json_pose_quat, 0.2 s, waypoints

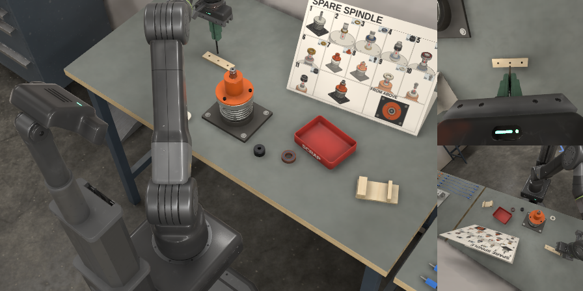R 621 328 113, -1 -1 -100, -6 100 -1, 4. Base. Camera -405 -671 1349, 43 45 -78, 64 -77 -9
{"arm": {"position": [0.621, 0.328, 0.113], "rotation": [0.003, 0.030, -1.000, 0.003], "gripper": 0.004}, "base": [0.000, 0.000, 0.000]}

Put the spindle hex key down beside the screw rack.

{"arm": {"position": [0.621, 0.328, 0.106], "rotation": [0.001, 0.031, -1.000, 0.002], "gripper": 0.000}}
